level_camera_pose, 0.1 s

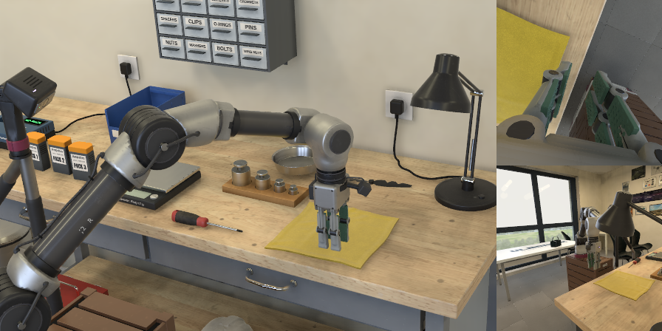R 121 948 1611, 0 100 -1, -48 -1 -88, 32. Camera 1942, -3 43 90, 100 7 0
R530737653500600499452499412032

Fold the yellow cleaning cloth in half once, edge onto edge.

R538743657501600500452500412032
